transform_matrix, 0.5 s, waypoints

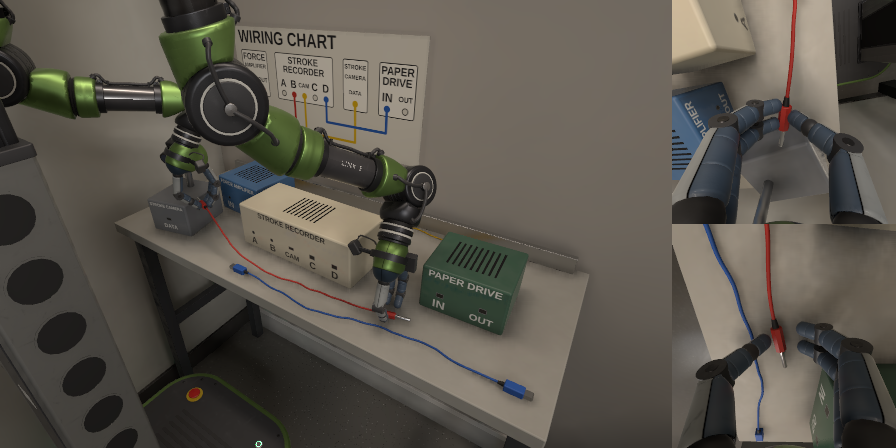R 301 -418 20, 0 0 -100, 99 15 0, 28, tips 0 -23 145, 12 22 146, -12 22 147. L 282 77 112, 10 -7 -99, -94 33 -12, 6, tips 0 13 143, 12 -11 146, -12 -11 146. Base. Camera -225 -684 561, 69 50 -52, 58 -82 -2
right matrix: -0.146 0.989 0.003 0.301 0.989 0.146 0.002 -0.418 0.002 0.003 -1.000 0.020; gripper: 0.028; thumb: 0.000 -0.023 0.145; index: 0.012 0.022 0.146; middle: -0.012 0.022 0.147
left matrix: -0.335 -0.937 0.101 0.282 -0.941 0.330 -0.070 0.077 0.032 -0.118 -0.992 0.112; gripper: 0.006; thumb: 0.000 0.013 0.143; index: 0.012 -0.011 0.146; middle: -0.012 -0.011 0.146
base: 0.000 0.000 0.000

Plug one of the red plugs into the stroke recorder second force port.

right matrix: -0.220 0.976 0.002 0.297 0.976 0.220 0.003 -0.416 0.002 0.002 -1.000 0.019; index: 0.012 0.021 0.146
left gripper: 0.000; thumb: 0.000 -0.012 0.131; index: 0.012 0.013 0.133; middle: -0.012 0.013 0.133
